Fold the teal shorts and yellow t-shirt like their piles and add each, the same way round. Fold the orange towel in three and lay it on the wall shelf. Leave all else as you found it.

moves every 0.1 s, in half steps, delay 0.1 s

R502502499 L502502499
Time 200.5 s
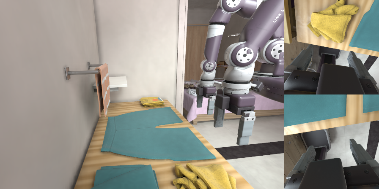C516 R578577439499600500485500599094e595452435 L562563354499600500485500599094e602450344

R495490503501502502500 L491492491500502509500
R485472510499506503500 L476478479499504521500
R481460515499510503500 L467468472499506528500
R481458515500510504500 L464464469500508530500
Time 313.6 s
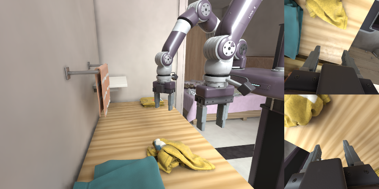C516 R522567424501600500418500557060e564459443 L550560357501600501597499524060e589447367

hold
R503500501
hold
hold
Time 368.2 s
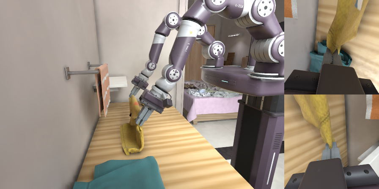C516 R480570482445584494417445488005e541460488 L494570389445583495582555512007e558461395

R538536507503500492500 L539536505503500492500
R539536507500500491500 L539536505502500490500
R539534505500500491500 L541536506500500491500
R539532505503500492500 L541534506501500493500
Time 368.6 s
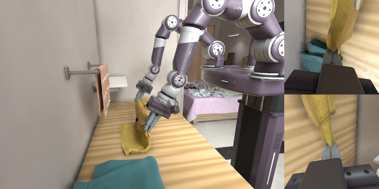C516 R488578484451587495414451487005e540463489 L503578390450587496586550513006e557464395

R539534507503500492500 L539534505501498493500
R539536507500500491500 L539534505502498490500
R539536507500500491500 L539534505502500490500
R539534505503500492500 L540534504500500491500
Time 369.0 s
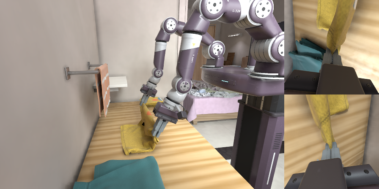C516 R497585485457590496411456487005e538467489 L511585392456590496589544514006e555468396

R540532504503500492500 L540534504501500493500
R541534506502500490500 L539534507501500493500
R539534507500500491500 L539534505502500490500
R538532507500500491500 L539532505502500490500
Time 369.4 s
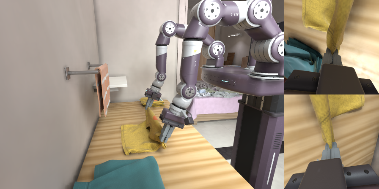C516 R506593486463593497408463486005e537471489 L520594393463593497592537514006e554472396

R539530507502500490500 L539530505500500491500
R539528507502500490500 L541530506500500491500
R539528505502500490500 L541528506503500492500
R541530506502500490500 L539528505503500492500
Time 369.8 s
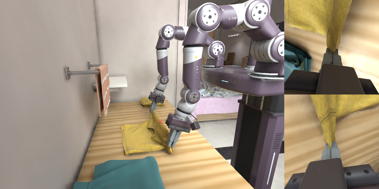C516 R513599488469595497406469486005e536476489 L527599394468595498594532514006e553476396

R541528506502500490500 L539528505502500490500
R537520506500500491500 L539522505500500491500
R537514506500500491500 L539514505500500491500
R539512507502500490500 L539510505502500490500
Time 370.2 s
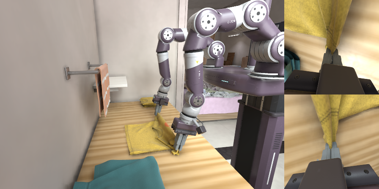C516 R521603489475597498404475485005e535479490 L535603395474597498596526514006e553479397

R537510506503500492500 L536510504502500490500
R522506502502500495500 L522506502
Re492500502
hold
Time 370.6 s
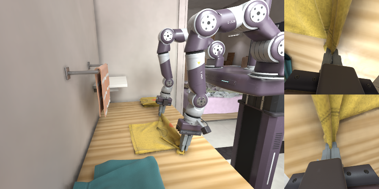C516 R526604489480598499403480485005e535479490 L540604396478598499597522515006e553479397

hold
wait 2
R505504502500500500540 L505506502499500498539
R508506503 L508508503498500496500
R506504503 L506504499
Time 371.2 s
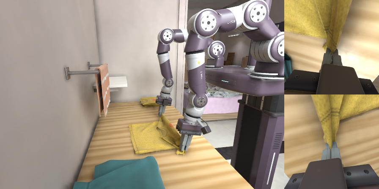C516 R526605490479598499403480485026e534480490 L541605396479598498597521515030e553480397

R502500504 L503500496
R500496504 L502496495
R501492506 L503492492
R502476512501502497500 L505476488500500496500
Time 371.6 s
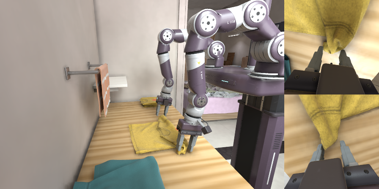C516 R527604491480598499403480485045e535479491 L541604395480598498597520514045e553479396

R502458517501502493500 L509458486501500493500
R504450516500500491500 L508450485500500491500
R503448514502500490500 L506450486500500491500
R497448506502500490500 L499448489500500491500
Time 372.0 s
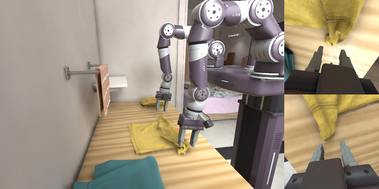C516 R527594494484599499402484486045e538467494 L542595392485599498598515514045e557468394

R490450494500500491500 L493448495500500491500
R490448489501500493500 L486448498503500492500
R488448490501500493500 L487450500503500492500
R487448489501500493500 L487450498501500493500
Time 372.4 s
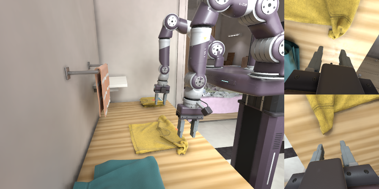C516 R525582493490600500402490486045e544456493 L540583391491600499599509514045e562457394

R489450488500500491500 L487448498500500491500
R487450489500500491500 L487448498500500491500
R487450489499500494500 L488448499501500493500
R489448488499498494500 L487448500501500493500
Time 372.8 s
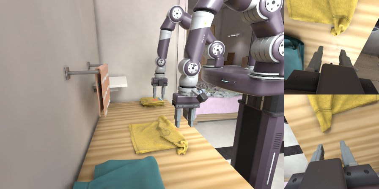C516 R522570490496600500401496486045e550448492 L537571390497600499599503514045e567449395

R490452489501500493500 L487452498501500493500
R495472494500500496500 L493472499
hold
R500502500499500498500
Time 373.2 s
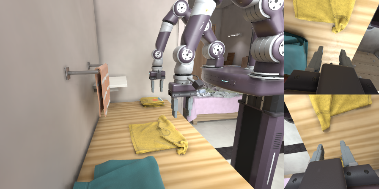C516 R520562489500600500401500485045e553444491 L535562390500600500599500515045e569445395

hold
L502502499
hold
hold
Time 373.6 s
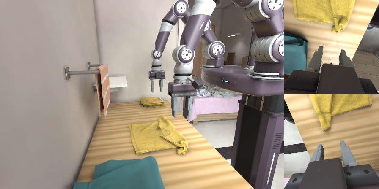C516 R520562489500600500401500485045e553444491 L535562390501600500599499515045e569445395

R482518487500500500509 L482518505500498500509
R464532474 L462532509
R456538467500498500500 L453538509
R456538467 L453536509500498500500
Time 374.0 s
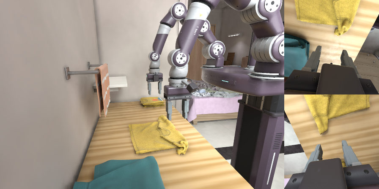C516 R514567484501600500401501485054e548450488 L528567392501600500599499515054e563451396

R458536468501498502500 L455536510501498502500
R458536468499498503500 L456536511501498502500
R458536468499498503500 L455536510
R457536469 L454536511501498502500
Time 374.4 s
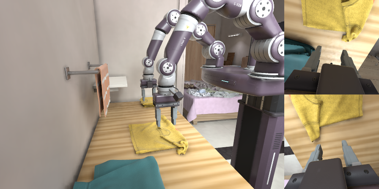C516 R504575477501600500401501483054e541460483 L518575394502600500599498517054e556460397

R456534467499498503500 L454534511
R457534466 L455534510499498503500
R458536468500498500500 L456536511
R457536469 L456534511501498502500
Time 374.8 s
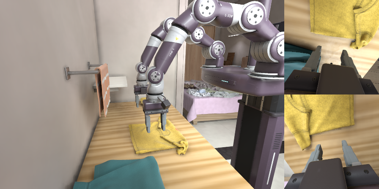C516 R494582470501600500402501482054e536471479 L508582396501600500598499518054e550471398

R457536469499498503500 L455534510501498502500
R457536466499498503500 L454536511
R457536466 L455536510501498502500
R459536469 L455536510
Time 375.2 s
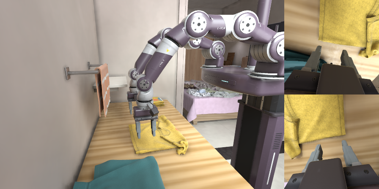C516 R485590462501600501402501481054e532485475 L498590398501600500598499519054e545483399

R468542478 L466542509
R480548488499498503500 L479548504
R486552491 L484552504
R485552492 L486552503
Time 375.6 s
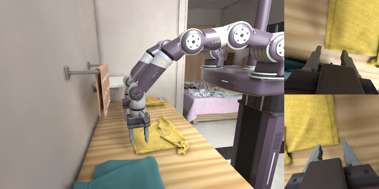C516 R479601458500600501402500480054e531499473 L491601399501600501598499520054e543497400

R491546496 L492546502
R499536498 L498536501499498503500
R502520499 L500520500
R503508501
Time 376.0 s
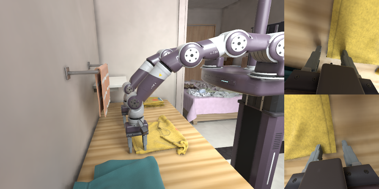C516 R478607458500600500402500480054e531509473 L490607399500600500598500520054e543506400

hold
hold
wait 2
R500504500 L503504501
R500508500 L503506501
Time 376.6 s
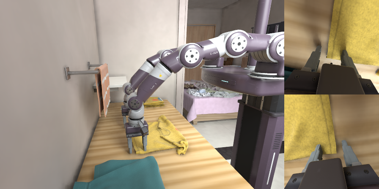C516 R478608458500600500402500480054e531509473 L490608399500600500598500520054e543506400

R503508501 L502508499
R504508500 L500508500
R503510501 L502508499
L503508501
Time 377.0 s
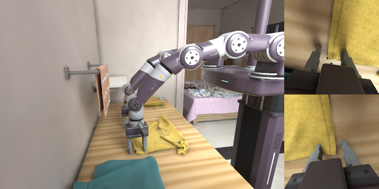C516 R478608458500600500402500480054e531511473 L490609399500600500598500520054e543507400

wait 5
R503508501
hold
hold
hold
R504508500500500500460 L503508501501500502460
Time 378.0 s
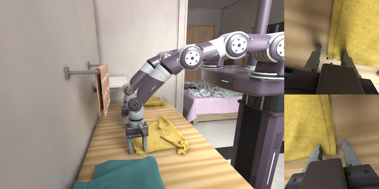C516 R478608458500600500402500480054e531511473 L490609399501600500598499520054e543507400

R507508501500500500460 L505508502501500502460
R507508501499500503490 L507508501500500500490
R505508502499500503493 L509508500500500500493
R510508502500500500490 L511508499500500500490
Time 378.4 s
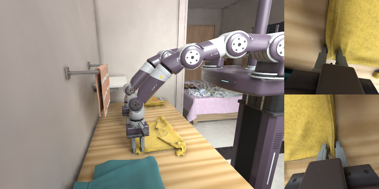C516 R479608458500600500402500480009e531509473 L491609400501600501598499520016e543506400

R510508502500500500495 L509508500498500501492
R510508502 L510508502498500501492
R510508502 L512508501500500500492
R510508502 L509508500
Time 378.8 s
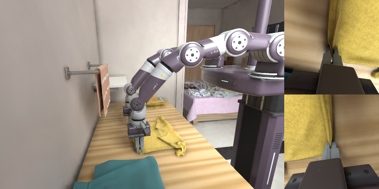C516 R480608458499600500402499480004e531507473 L492608400500600500598500520008e543504400

L509508500499500498495
R507510501500500500490
hold
R505508502
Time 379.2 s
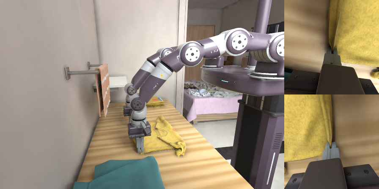C516 R480608458499600500402499480004e531506473 L493608400500600500598500520004e543504400

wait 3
R515484503500502500500 L512484501501502502500
R525460505498504501500 L517460502500504504500
R527444504499506503500 L516444501500504504500
R528442506499506503500 L516442501500506504500
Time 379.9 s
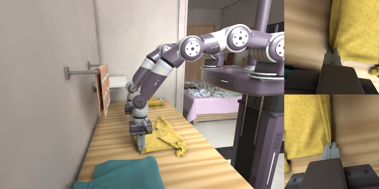C516 R483603459498600499402498482003e532494473 L495603400498600500598502519004e544493400

R525442505499504503500 L514442502500506504500
R525444505499504503500 L517444502499504503500
R528446506 L522446502499502503500
R531446507499502503500 L529448503
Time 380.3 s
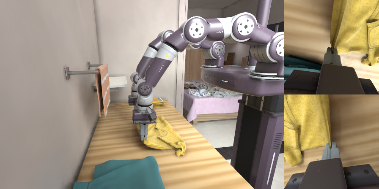C516 R489590460495600498401495485003e535478473 L498590400494600500599506515004e547479401

R532448506499500503500 L532450506501500502500
R531448504 L532450506501500502500
R531450504499500503500 L531448504499502503500
R534450505 L531448504499502503500
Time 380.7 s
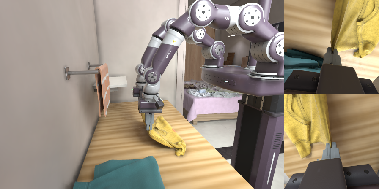C516 R495579461493600498401493485003e540465474 L505579401492600500599508515004e553466401

R534448505499500503500 L532450506501500502500
R532448506499500503500 L532450506501500502500
R531450504 L531448504499500503500
R531450504499500503500 L531450504499500503500
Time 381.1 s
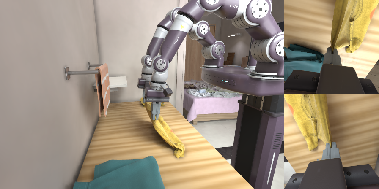C516 R502567462490599497402490485003e548453476 L511567402489599500598510515003e561454402

R531448504 L532450506501500502500
R532448506499500503500 L532450506501500502500
R532450506 L531450504501500502500
R531450504499500503500 L531450504499500503500
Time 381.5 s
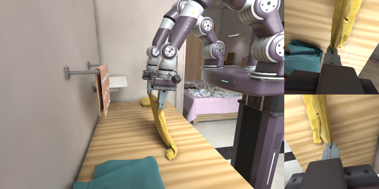C516 R509556463488599496402488485003e557443478 L518556403487599501598513515003e570444402

R529448503499500503500 L530448505500500504500
R527448504499500503500 L527448504
R527448504497500504500 L527448504502500504500
R527450504497500504500 L527448504500500504500
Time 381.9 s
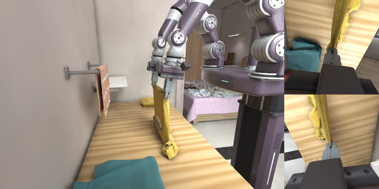C516 R516542464485599495402485486003e568434481 L525543404483599501598516515003e581435402

R527450504499500503500 L527448504500502504500
R525448505500500504500 L525448505
R527448504500498504500 L525450505502500504500
R526448502497500504500 L527450504500500504500
